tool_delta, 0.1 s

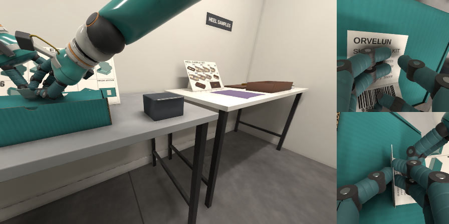R -331 40 294, -86 50 7, -36 -71 60, 0, tips 0 -6 145, 12 6 146, -12 5 147. L -358 49 354, 35 88 32, 67 -47 58, 7, tips 0 15 146, 12 -10 145, -12 -9 144. Base. Head 0 19. Camera 151, 0 32 95, 100 0 0

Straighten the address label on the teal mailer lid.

R500500500500500500500t500512494i500491496m500489494 L499498508500499500511t500500500i500490504m500488505 B500500500 E501500
